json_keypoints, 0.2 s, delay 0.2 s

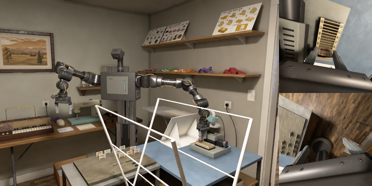R 580 -255 1146, 0 0 -100, 0 -100 0, 110. L 185 780 914, 5 -2 -100, 79 -61 5, 49. Base. Camera 1836 760 1502, -94 -30 -14, -30 95 0
{"right": {"points": [580.0, -255.1, 1265.7, 579.8, -190.1, 1145.7, 579.8, -320.1, 1145.7]}, "left": {"points": [179.3, 782.2, 1034.2, 212.0, 759.2, 915.9, 157.3, 801.4, 912.8]}, "base": [0.0, 0.0, 0.000]}

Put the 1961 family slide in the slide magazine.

{"right": {"points": [579.9, -255.3, 1265.8, 579.8, -190.2, 1145.8, 579.8, -320.2, 1145.8]}, "left": {"points": [184.2, 778.6, 1029.6, 212.1, 759.1, 910.0, 160.4, 798.9, 909.2]}}
